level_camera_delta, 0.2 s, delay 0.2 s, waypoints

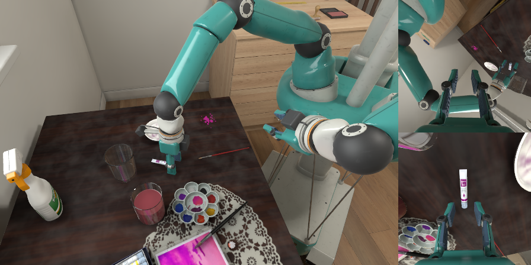R -70 625 470, 0 100 0, 24 0 97, 42. L 182 395 417, -22 55 81, -61 57 -55, 29. Camera 640, 1 72 70, 100 -1 0

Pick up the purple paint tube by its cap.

R499500500500498500460 L500500499
